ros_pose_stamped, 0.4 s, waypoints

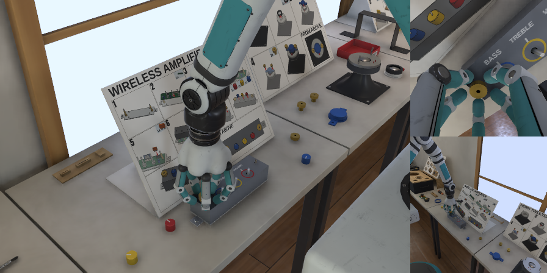R 482 46 862, 0 0 -100, -99 14 0, 35, tips 0 -25 146, 24 -8 147, 15 21 147, -15 20 147, -24 -8 147. Base. Camera 14 549 1505, 55 -60 -58, -73 -68 0
pose: {position: {x: 0.4822, y: 0.0465, z: 0.8623}, orientation: {x: 0.656, y: -0.755, z: 0.001, w: 0.000}}
gripper: {position: 0.0348}
thumb: {thumb_x: 0.0000, thumb_y: -0.0252, thumb_z: 0.1463}
index: {index_x: 0.0241, index_y: -0.0076, index_z: 0.1466}
middle: {middle_x: 0.0149, middle_y: 0.0209, middle_z: 0.1470}
ring: {ring_x: -0.0150, ring_y: 0.0203, ring_z: 0.1465}
little: {little_x: -0.0245, little_y: -0.0077, little_z: 0.1471}
base: {forward: 0.0000, left: 0.0000, turn_left: 0.000}

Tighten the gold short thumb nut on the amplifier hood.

gripper: {position: 0.0224}
thumb: {thumb_x: 0.0000, thumb_y: -0.0191, thumb_z: 0.1463}
index: {index_x: 0.0170, index_y: -0.0052, index_z: 0.1467}
middle: {middle_x: 0.0108, middle_y: 0.0147, middle_z: 0.1467}
ring: {ring_x: -0.0107, ring_y: 0.0145, ring_z: 0.1467}
little: {little_x: -0.0167, little_y: -0.0056, little_z: 0.1465}
base: {forward: 0.0002, left: 0.0000, turn_left: 0.000}
